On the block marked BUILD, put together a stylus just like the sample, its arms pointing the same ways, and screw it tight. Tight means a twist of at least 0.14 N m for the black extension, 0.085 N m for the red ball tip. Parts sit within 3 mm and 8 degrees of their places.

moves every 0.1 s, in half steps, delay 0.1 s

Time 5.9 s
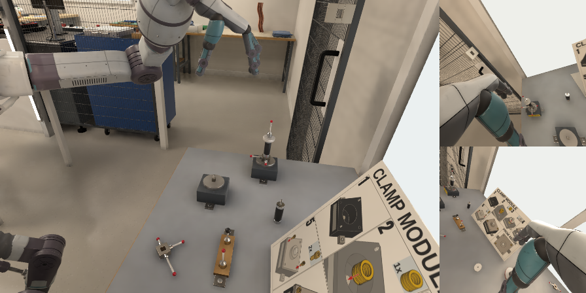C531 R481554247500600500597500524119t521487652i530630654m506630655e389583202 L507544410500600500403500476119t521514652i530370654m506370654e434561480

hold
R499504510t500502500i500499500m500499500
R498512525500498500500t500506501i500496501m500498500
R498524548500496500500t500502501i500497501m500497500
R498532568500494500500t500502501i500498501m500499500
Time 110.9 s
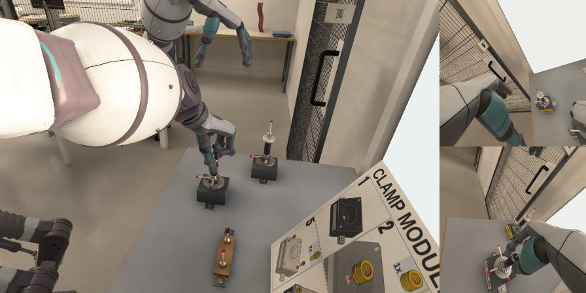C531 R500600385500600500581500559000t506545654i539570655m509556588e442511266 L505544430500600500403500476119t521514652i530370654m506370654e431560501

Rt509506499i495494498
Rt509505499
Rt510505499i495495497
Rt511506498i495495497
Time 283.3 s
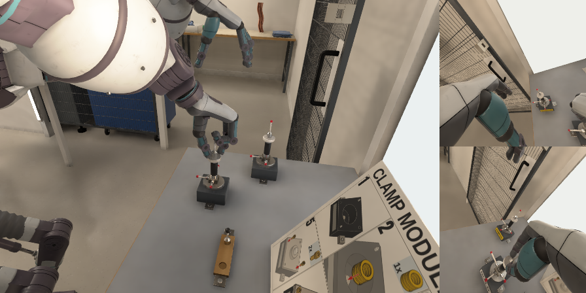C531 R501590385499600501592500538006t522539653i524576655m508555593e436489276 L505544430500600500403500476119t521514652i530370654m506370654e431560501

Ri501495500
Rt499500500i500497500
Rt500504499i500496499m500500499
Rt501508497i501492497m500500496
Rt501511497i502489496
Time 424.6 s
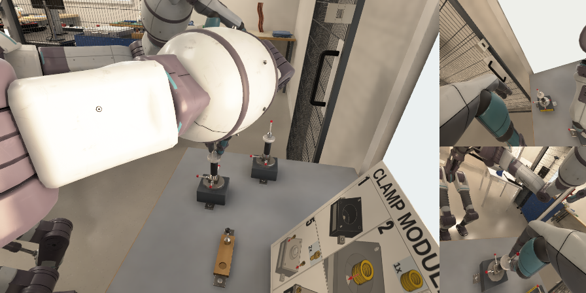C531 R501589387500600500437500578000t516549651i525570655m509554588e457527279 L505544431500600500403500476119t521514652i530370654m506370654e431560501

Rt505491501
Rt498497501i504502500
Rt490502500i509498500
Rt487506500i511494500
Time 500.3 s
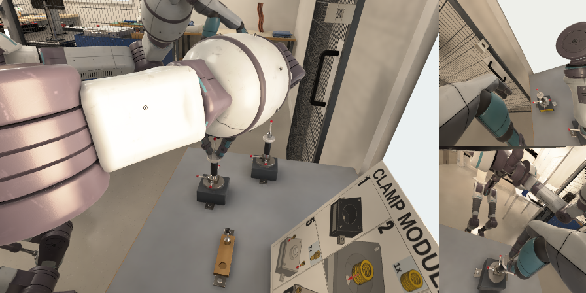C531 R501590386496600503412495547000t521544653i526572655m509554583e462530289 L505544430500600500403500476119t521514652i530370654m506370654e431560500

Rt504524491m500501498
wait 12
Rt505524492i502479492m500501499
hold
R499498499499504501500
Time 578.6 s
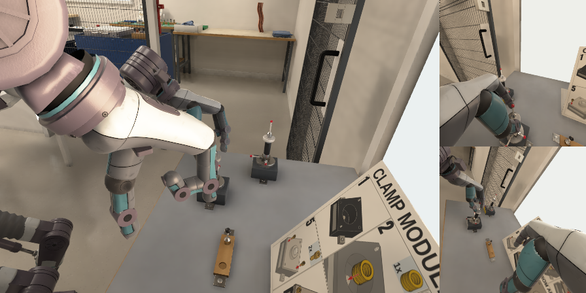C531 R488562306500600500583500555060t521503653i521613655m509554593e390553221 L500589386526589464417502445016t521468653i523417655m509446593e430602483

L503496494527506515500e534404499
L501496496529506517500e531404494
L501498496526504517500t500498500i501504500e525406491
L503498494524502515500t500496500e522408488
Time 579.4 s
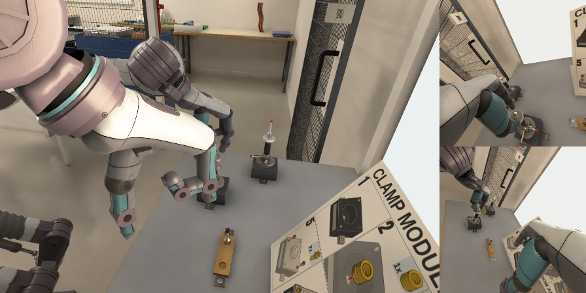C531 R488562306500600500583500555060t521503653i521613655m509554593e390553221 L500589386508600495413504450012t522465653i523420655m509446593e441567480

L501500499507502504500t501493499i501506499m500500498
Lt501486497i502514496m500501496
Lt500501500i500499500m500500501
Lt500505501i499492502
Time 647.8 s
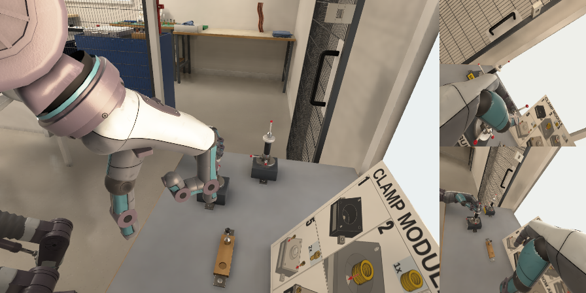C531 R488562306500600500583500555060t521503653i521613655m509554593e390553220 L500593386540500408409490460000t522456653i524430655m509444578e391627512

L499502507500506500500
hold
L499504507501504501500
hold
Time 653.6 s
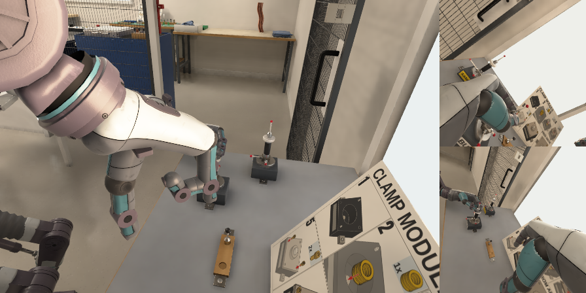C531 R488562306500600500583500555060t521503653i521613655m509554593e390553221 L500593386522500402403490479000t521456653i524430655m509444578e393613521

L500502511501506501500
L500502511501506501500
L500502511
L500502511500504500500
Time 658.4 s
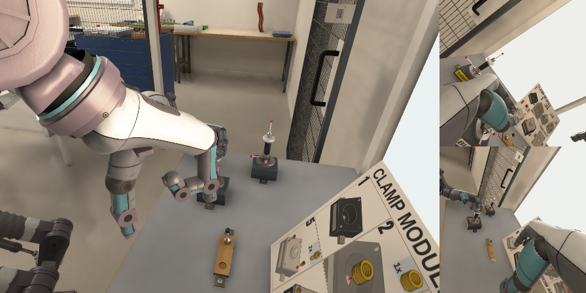C531 R488562306500600500583500555060t521503653i521613655m509554593e390553221 L500593386516500401402490484000t521455653i524430655m509444578e395608523

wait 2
Lt504483494i503516494
L500502506t501492498i501507498
L499502513t500501500i500499500
L499504513
hold
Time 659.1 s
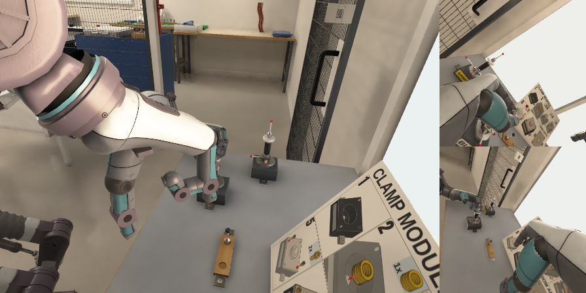C531 R488562306500600500583500555060t521503653i521613655m509554593e390553220 L500593387516500401402490485001t521457653i524428655m509444578e395607524

Lt500499499i500501499
Lt500500499i500500499
Lt500504499i499496499m500500502
Lt500507500i499493500
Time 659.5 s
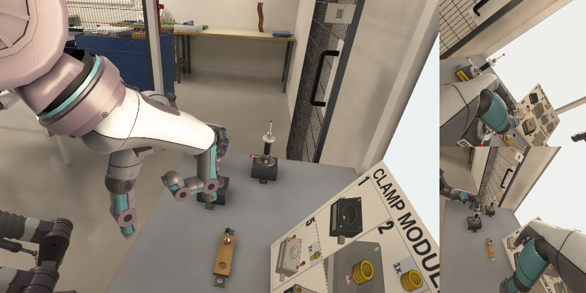C531 R488562306500600500583500555060t521503653i521613655m509554593e390553221 L500593387516500401402490484003t521459653i524426655m509444579e395607524

Lt500507500i499493500m500501509
L500500500i499494500m500501505
Lt500504501i499493500m500501509
L500498500t500501501m500500507
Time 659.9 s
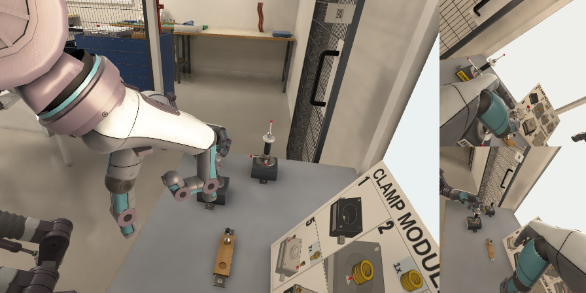C531 R488562306500600500583500555060t521503653i521613655m509554593e390553221 L500593388516500401402490484013t521466653i523418655m509446586e394607524

L500496503t500504500i499496500
L500496506t500501500i500501500
L499496510t501504500i500498500
L497494514t500501500i500501500m500500501
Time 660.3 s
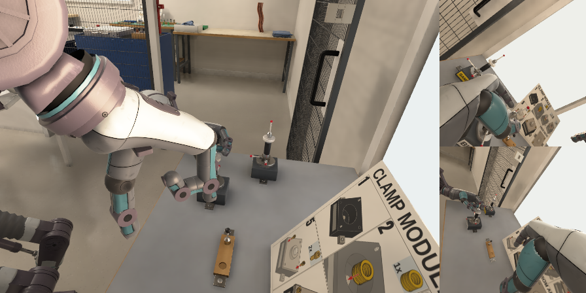C531 R488562306500600500583500555060t521503653i521613655m509554593e390553221 L500592388516500401402490484018t521469653i522414655m509446592e394607525

L498492523t500504500i499496500
L495492528t500501500i499500500
L489488537t500504500i499497500
L484482543t500501500i500501500
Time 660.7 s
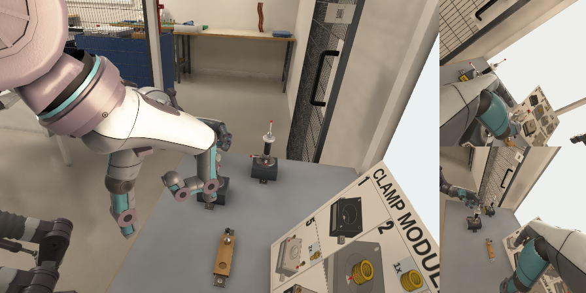C531 R488562306500600500583500555060t521503653i521613655m509554593e390553221 L500591392516500401402490484022t521471653i522412655m509446593e392604528

L481472548t500504500i499497500
L478464551t501500500i500499500
L477458550t500503500i499496500
L477454547t500499500i500500499e468436541
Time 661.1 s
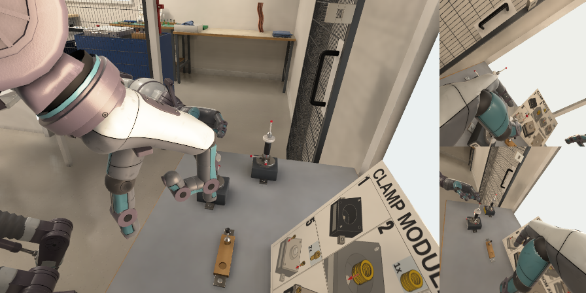C531 R488562306500600500583500555060t521503653i521613655m509554593e390553220 L495585403516500401402490484026t521474653i522410655m509446593e386597535

L479452541t500503500i500497500
L482450538t500501500i500499500
L485452533t500504500i499496500
L488456527t500507500i499494500
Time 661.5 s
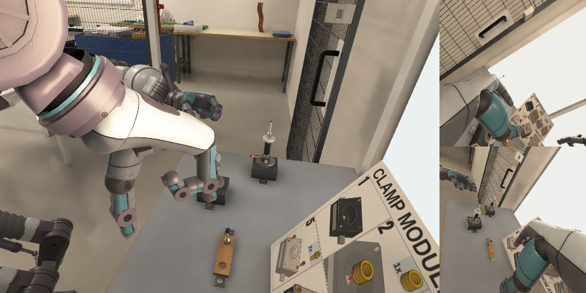C531 R488562306500600500583500555060t521503653i521613655m509554593e390553221 L492577410516500401402490484028t521475653i522408655m509446593e380586542

L492464520t500510500i499491500
L496474516t500511500i500490500
L497482511t500511500i500489500
L497488509
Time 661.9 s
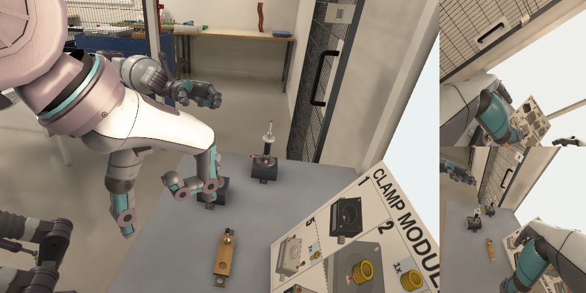C531 R488562306500600500583500555060t521503653i521613655m509554593e390553221 L490569415516500401402490484045t521487653i521397655m509446593e377577546

Li500496500
hold
hold
hold
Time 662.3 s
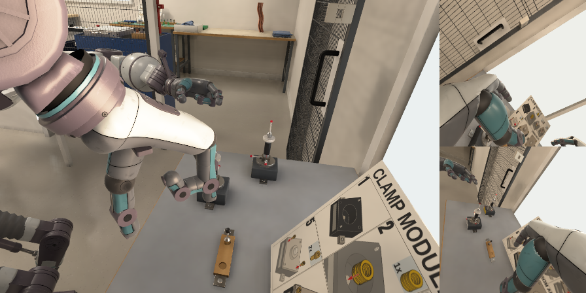C531 R488562306500600500583500555060t521503653i521613655m509554593e390553221 L490568416516500401402490484053t521492653i521392655m509446593e376575546

hold
hold
hold
hold
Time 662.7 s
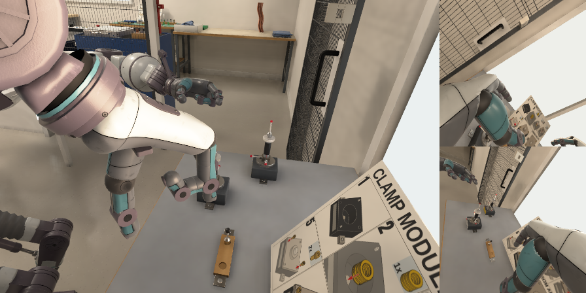C531 R488562306500600500583500555060t521503653i521613655m509554593e390553221 L490568416516500401402490484053t521492653i521392655m509446593e376575546

hold
hold
hold
hold
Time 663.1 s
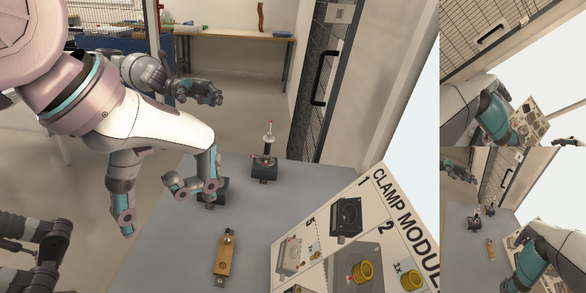C531 R488562306500600500583500555060t521503653i521613655m509554593e390553221 L490568416516500401402490484053t521492653i521392655m509446593e376575546

done
